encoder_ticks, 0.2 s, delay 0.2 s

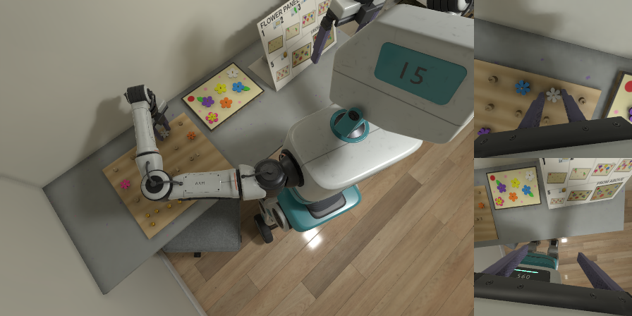R joints 140 25 -81 90 140 -115 81, 290 -93 373, 0 0 -100, 0 -100 0, 128. L joints 83 72 -77 84 -93 96 -131, 461 489 30, 0 0 -100, 61 -79 0, 44. Torso joints 384. Base. Camera -86 390 930, 33 -13 -94, -43 -90 -2
3639,2329,1129,3070,3639,741,2967,128,2994,2864,1170,3001,991,3142,562,44,384,0,0,2048

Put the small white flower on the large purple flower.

3639,2329,1129,3070,3639,741,2967,128,2993,2863,1170,3001,991,3141,562,25,384,0,0,2048
